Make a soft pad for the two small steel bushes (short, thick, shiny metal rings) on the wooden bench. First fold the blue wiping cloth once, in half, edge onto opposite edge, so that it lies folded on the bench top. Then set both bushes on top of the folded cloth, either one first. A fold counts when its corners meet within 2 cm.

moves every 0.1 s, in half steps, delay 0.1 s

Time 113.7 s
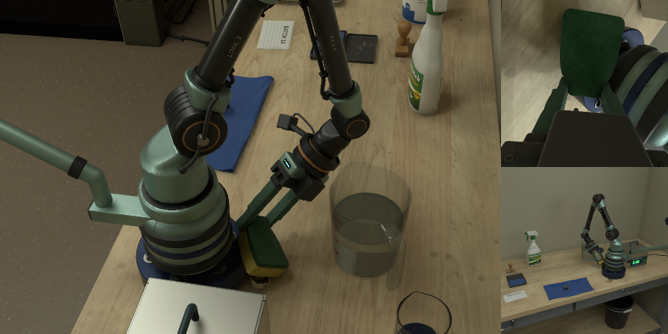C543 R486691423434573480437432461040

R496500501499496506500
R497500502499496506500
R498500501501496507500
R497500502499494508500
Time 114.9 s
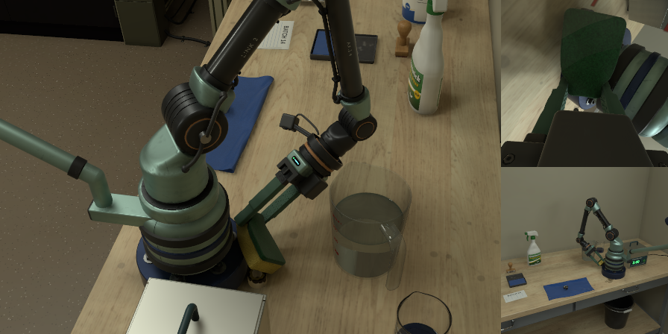C543 R484690425424557469457420457040

R497498502496496511500
R498500501497496512500
R498500501499494511500
R498498504497494510500
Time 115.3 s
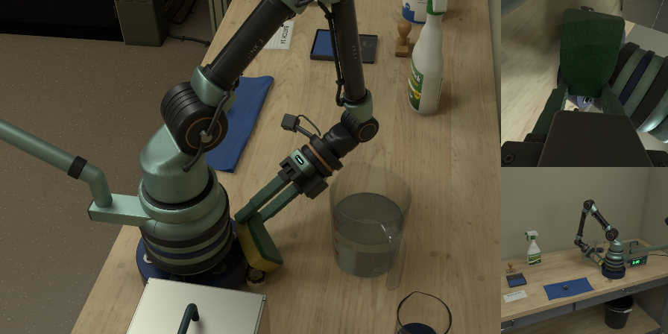C543 R484690425421551465465416458040

R497498505497492510500
R498498507499490506500
R496496508500490500500
R497498510500488500500
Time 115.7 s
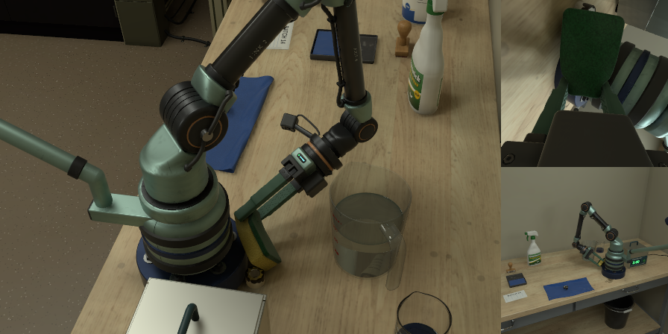C543 R483690426421545459473414457040

R499498511500488500500
R497498512500486497500
R498498514501486494500
R497498515501486492500
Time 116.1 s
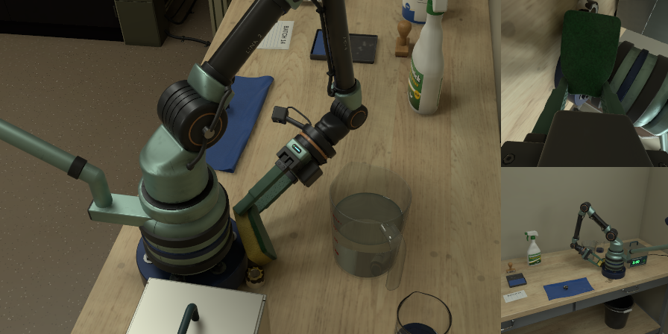C543 R483689429427546450477414454040

R496498518503484488500
R495498519503484488500
R495498519503484488500
R496498521506484488500
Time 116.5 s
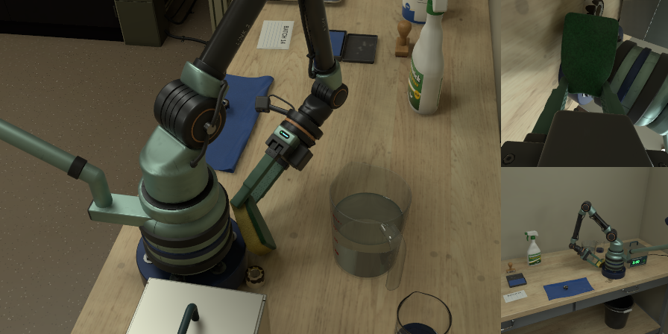C543 R482689433436552443475417451040

R496498521506486488500
R496498518505488491500
R498498514505490493500
R498498507
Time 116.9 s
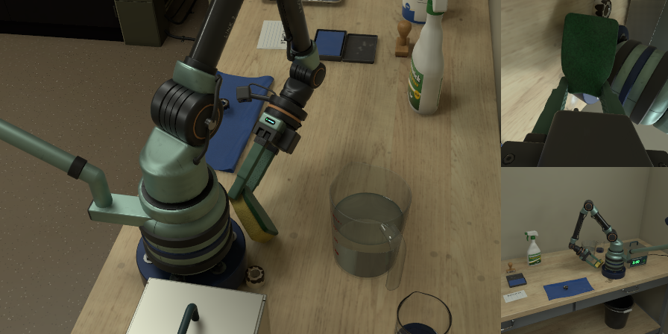C543 R481688437448560439474421445040

R500500503502498499500
R500500500
hold
R503500500
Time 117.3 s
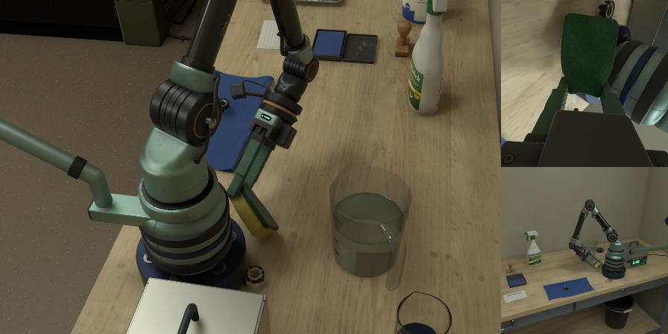C543 R481688438451562438474422443040

R509498508506498501500
R515494516514494502500
R524492524520492502500
R529490531524488502500
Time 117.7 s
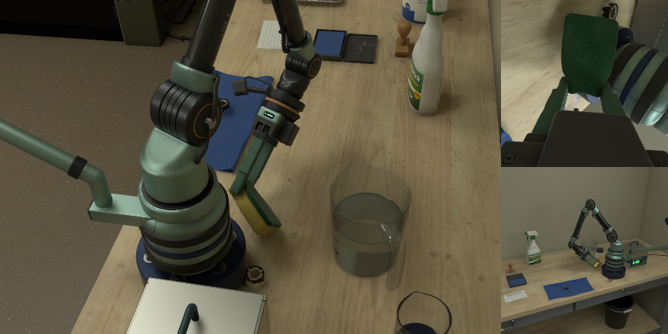C543 R483687441452565441477426437040

R532490534526486500500
R534490534526486500500
R536492533525484503500
R537494527525482503500
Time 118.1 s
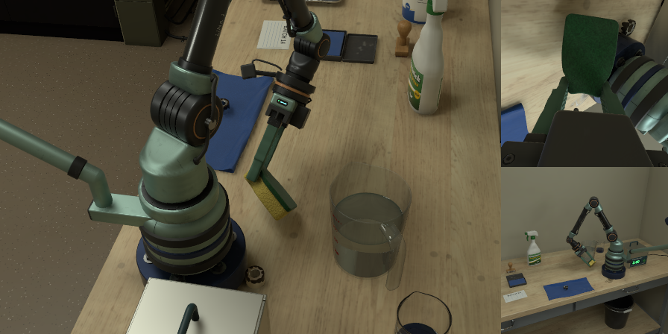C543 R491685448457576450485440422040

R538494523527480505500
R539496520525478506500
R538500516525476506500
R540502512523476507500
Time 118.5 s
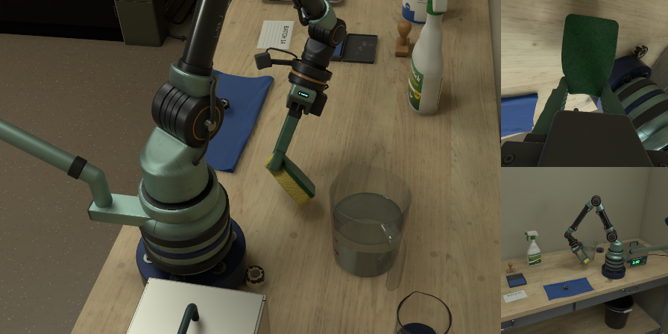C543 R499684453461583460500457410040

R541502511523474507500
R541504511523474507500
R541504511522472506500
R541502511524472504500
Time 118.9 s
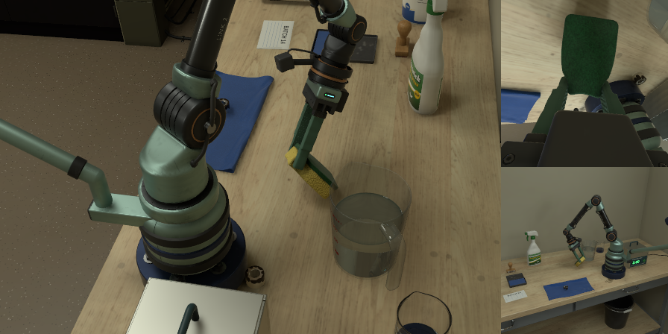C543 R507685454463587467517472406040

R541502511522472503500
R541502511521470501500
R543504510521470501500
R544504511520470500500
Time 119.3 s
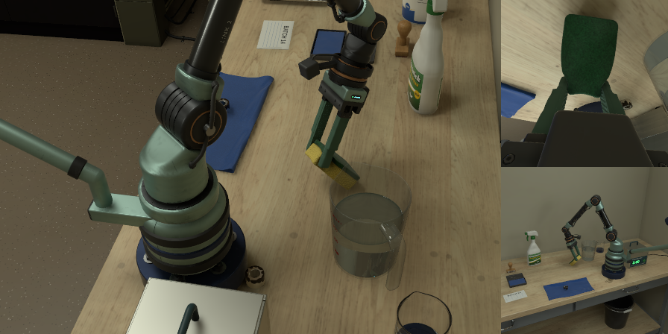C543 R517685456467591475538489408040

R544502511520468500500
R543502510517468499500
R543502510516470498500
R544504511518468496500
